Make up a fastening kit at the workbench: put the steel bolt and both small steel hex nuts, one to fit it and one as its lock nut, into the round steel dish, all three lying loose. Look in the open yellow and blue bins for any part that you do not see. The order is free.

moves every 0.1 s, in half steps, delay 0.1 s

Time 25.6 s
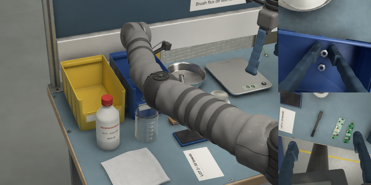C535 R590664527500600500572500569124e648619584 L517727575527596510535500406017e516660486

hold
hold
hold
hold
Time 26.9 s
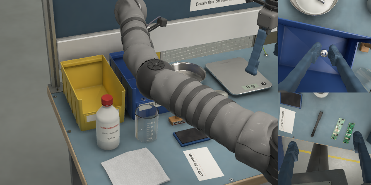C535 R590664527500600500572500569124e648619584 L513702574528595515541502409016e512649483

L552426542509480492500
L581454562509478492500
L602478576510478492500
L615494586510478492500
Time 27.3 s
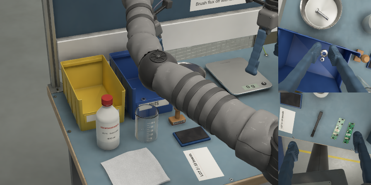C535 R590664527500600500572500569124e648619584 L521691580530593522551504414016e513644484

L619510587510480492500
L610528583510480492500
L596550575510480490500
L577578565510480490500e536572525
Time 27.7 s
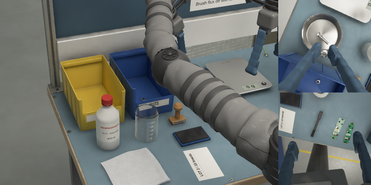C535 R590664527500600500572500569124e648619583 L538692593531591529560505420016e521646491

L559602557510480490500
L545618546509484492500
L535620538507486494500
L527606529
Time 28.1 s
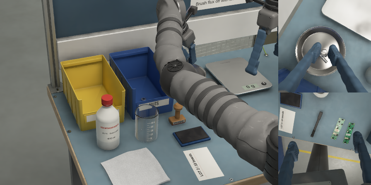C535 R590664527500600500572500569124e648619583 L547707601532588536567505426016e527657495

L522590524503494497500
L514566517
L509546512
hold
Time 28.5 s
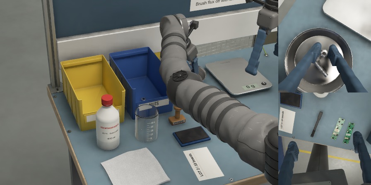C535 R590664527500600500572500569124e648619583 L550721605533586538570505429016e531665496

hold
hold
L502502500
hold
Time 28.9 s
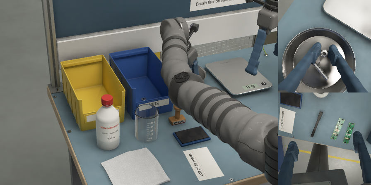C535 R590664527500600500572500569124e648619583 L551723606532586539570506429016e533667497

hold
L500500500500500500514
L500500500500500500513
hold
hold
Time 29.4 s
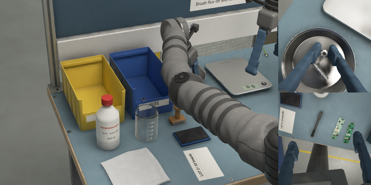C535 R590664527500600500572500569124e648619584 L551723605532586539570506429016e533667497

hold
hold
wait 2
L497484497
L492466491
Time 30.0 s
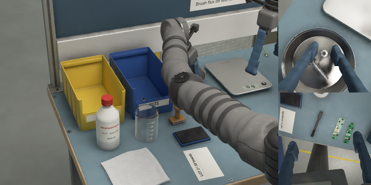C535 R590664527500600500572500569124e648619584 L551723605532586539570506429030e533667497

L484438485498498500500
L481414478496494501500
L473392471492488502500
L470380466488484503500
